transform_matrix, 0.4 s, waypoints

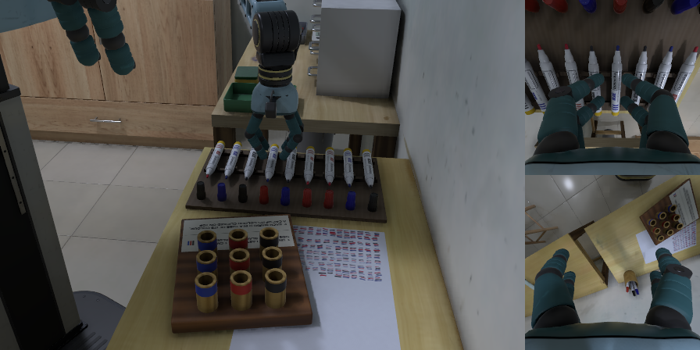R 535 -220 1138, 0 0 -100, 0 100 0, 112, tips 19 -66 131, 19 66 131, -19 66 131, -19 -66 131. L 395 315 813, 0 0 -100, -90 -44 -1, 22, tips 18 19 131, 19 -19 131, -19 -19 131, -19 19 131. Base. Camera 822 -383 1241, -47 72 -51, 84 55 0
right matrix: -1.000 0.000 -0.002 0.535 0.000 1.000 -0.001 -0.220 0.002 -0.001 -1.000 1.138; gripper: 0.112; thumb: 0.019 -0.066 0.131; index: 0.019 0.066 0.131; middle: -0.019 0.066 0.131; ring: -0.019 -0.066 0.131
left matrix: 0.443 -0.896 0.004 0.395 -0.896 -0.443 0.003 0.315 0.000 -0.005 -1.000 0.813; gripper: 0.022; thumb: 0.018 0.019 0.131; index: 0.019 -0.019 0.131; middle: -0.019 -0.019 0.131; ring: -0.019 0.019 0.131
base: 0.000 0.000 0.000

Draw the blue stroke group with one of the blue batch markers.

right matrix: -1.000 -0.001 -0.001 0.536 -0.001 1.000 0.000 -0.220 0.001 0.000 -1.000 1.138
left matrix: 0.436 -0.900 -0.001 0.388 -0.900 -0.436 0.000 0.311 0.000 0.001 -1.000 0.808; gripper: 0.023; index: 0.019 -0.020 0.132; middle: -0.019 -0.020 0.131
base: 0.000 0.000 -0.001
